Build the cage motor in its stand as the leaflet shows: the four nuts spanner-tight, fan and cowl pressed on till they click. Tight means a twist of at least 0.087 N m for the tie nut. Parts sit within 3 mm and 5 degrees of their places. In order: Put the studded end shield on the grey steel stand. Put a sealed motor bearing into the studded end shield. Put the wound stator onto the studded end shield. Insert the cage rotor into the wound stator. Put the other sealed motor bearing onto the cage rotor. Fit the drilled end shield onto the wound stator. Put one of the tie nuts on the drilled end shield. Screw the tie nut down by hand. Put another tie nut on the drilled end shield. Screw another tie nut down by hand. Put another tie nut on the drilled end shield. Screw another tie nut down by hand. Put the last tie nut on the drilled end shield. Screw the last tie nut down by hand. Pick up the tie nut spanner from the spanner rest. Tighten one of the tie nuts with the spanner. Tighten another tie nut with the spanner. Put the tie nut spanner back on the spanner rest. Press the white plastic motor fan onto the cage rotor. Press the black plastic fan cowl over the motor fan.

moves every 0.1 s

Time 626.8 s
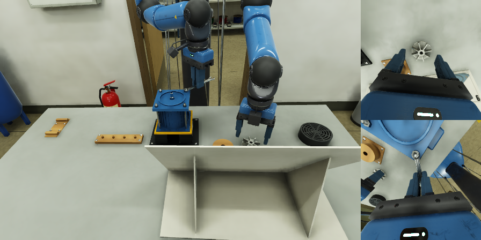C539 R511594414500600501439499579010e468545480 L552623376499600499590500455076e562538451

R503501493500516500500
R503501493500516500500
R504500493500516500500
R504500493500516500500
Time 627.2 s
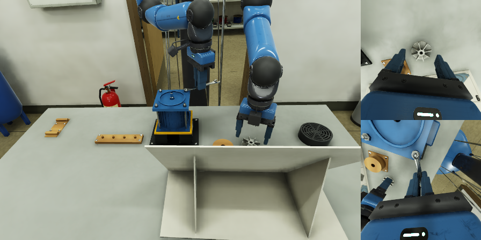C539 R513594411499600501460499592010e470545478 L552623376499600499590500455076e562538451

R503500492499516500500
R502500492499516500500
R502500492499516499500
R501500492500516500500
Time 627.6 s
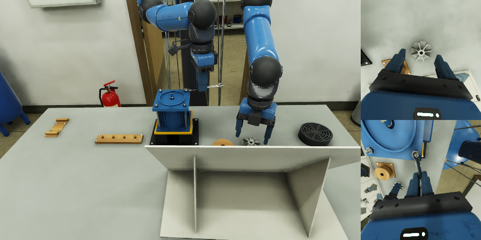C539 R514594408500600501483499599010e471544475 L552623376499600499590500455076e562538451

R500500492500516500500
R500500492499516500500
R500500492499516500500
R499500492500516500500
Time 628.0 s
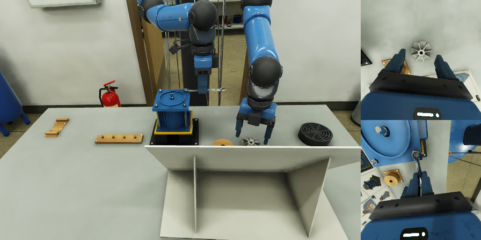C539 R514594405500600501508499600010e472543473 L552623376499600499590500455076e562538451

R499500492500516500500
R498500492499516500500
R498500493499515500500
R498500493500515500500
